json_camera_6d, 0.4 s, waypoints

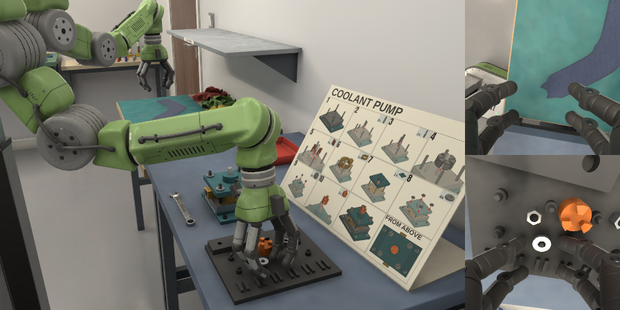R 66 194 717, 13 97 21, 82 -23 53, 33, tips 19 -25 147, 18 25 147, -18 24 147, -18 -25 147. L -276 -252 1446, 1 93 38, 86 -20 47, 55, tips 19 35 146, 18 -36 146, -18 -35 147, -18 35 146. Base. Camera 481, -1 -93 -38
{"right": {"position": [0.066, 0.194, 0.717], "rotation": [-0.563, -0.103, 0.820, 0.816, -0.228, 0.531], "gripper": 0.033, "thumb": [0.019, -0.025, 0.147], "index": [0.018, 0.025, 0.147], "middle": [-0.018, 0.024, 0.147], "ring": [-0.018, -0.025, 0.147]}, "left": {"position": [-0.276, -0.252, 1.446], "rotation": [-0.514, -0.319, 0.796, 0.858, -0.204, 0.472], "gripper": 0.055, "thumb": [0.019, 0.035, 0.146], "index": [0.018, -0.036, 0.146], "middle": [-0.018, -0.035, 0.147], "ring": [-0.018, 0.035, 0.146]}, "base": [0.000, 0.000, 0.000]}

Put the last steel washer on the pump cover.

{"right": {"position": [0.066, 0.194, 0.717], "rotation": [-0.570, -0.099, 0.816, 0.811, -0.231, 0.538], "gripper": 0.021, "thumb": [0.019, -0.016, 0.147], "index": [0.018, 0.017, 0.147], "middle": [-0.018, 0.016, 0.147], "ring": [-0.018, -0.017, 0.147]}, "left": {"position": [-0.276, -0.252, 1.446], "rotation": [-0.514, -0.319, 0.796, 0.858, -0.204, 0.472], "gripper": 0.055, "thumb": [0.019, 0.035, 0.146], "index": [0.018, -0.036, 0.146], "middle": [-0.018, -0.035, 0.147], "ring": [-0.018, 0.035, 0.146]}, "base": [0.000, 0.000, 0.000]}
